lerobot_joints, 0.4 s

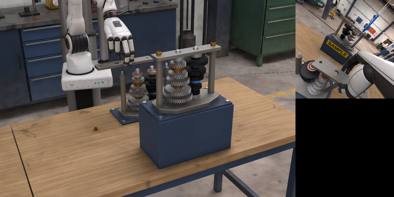R joints -20 3 97 -17 46 -6, 635 224 1081, 6 1 -100, 96 28 6, 46, tips 21 34 176, 33 100 178, 9 100 178, -14 61 80, -31 59 72. Torso joints 425. Base. Camera 2315 79 1676, -90 13 -43, 16 99 -2
{"j1.pos": -20.4, "j2.pos": 2.7, "j3.pos": 97.2, "j4.pos": -16.7, "j5.pos": 46.4, "j6.pos": -5.7, "grip.pos": 33, "thumb_x.pos": 20.6, "thumb_y.pos": 33.5, "thumb_z.pos": 176.1, "index_x.pos": 32.9, "index_y.pos": 100.2, "index_z.pos": 177.8, "middle_x.pos": 8.5, "middle_y.pos": 100.4, "middle_z.pos": 177.7, "ring_x.pos": -14.4, "ring_y.pos": 61.4, "ring_z.pos": 79.6, "little_x.pos": -30.9, "little_y.pos": 59.3, "little_z.pos": 72.0, "t1.pos": 425.0, "forward.pos": 0.0, "left.pos": 0.0, "turn_left.pos": 0.0}

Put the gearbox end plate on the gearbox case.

{"j1.pos": -29.1, "j2.pos": 4.9, "j3.pos": 95.2, "j4.pos": -24.9, "j5.pos": 47.4, "j6.pos": 7.1, "grip.pos": 23, "thumb_x.pos": 23.3, "thumb_y.pos": 68.4, "thumb_z.pos": 165.2, "index_x.pos": 31.2, "index_y.pos": 82.4, "index_z.pos": 173.6, "middle_x.pos": 8.7, "middle_y.pos": 82.3, "middle_z.pos": 171.5, "ring_x.pos": -14.8, "ring_y.pos": 61.9, "ring_z.pos": 79.2, "little_x.pos": -30.1, "little_y.pos": 58.4, "little_z.pos": 72.5, "t1.pos": 425.2, "forward.pos": -0.1, "left.pos": 0.0, "turn_left.pos": 0.0}
